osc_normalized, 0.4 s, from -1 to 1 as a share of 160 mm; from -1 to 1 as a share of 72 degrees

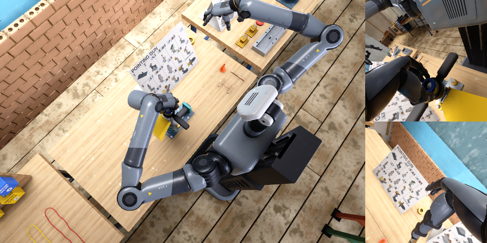R 468 -372 395, -1 0 -100, 94 35 -1, 96, tips 16 -13 122, 29 107 123, 6 107 125, -13 40 67. L 391 92 319, 5 -1 -100, 43 90 1, 35, tips 16 -19 124, 26 -71 125, 6 -71 125, -13 -40 62. Base. Camera 111 330 1302, 18 -23 -96, -78 -63 0

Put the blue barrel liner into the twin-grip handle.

[-0.091, -0.041, -0.267, 0.000, 0.000, 0.072, -0.32, 0.000, 0.113, 0.007, -0.012, -0.108, 0.006, 0.000, -0.107, 0.001, 0.000, 0.000, 0.000, 0.004, 0.002, 0.095, 0.000, 0.000, 0.004, 0.17, -0.004, 0.057, 0.005, 0.001, -0.030, 0.003, 0.000, -0.028, 0.005, 0.000, 0.000, 0.000, 0.000, 0.000, 0.000]
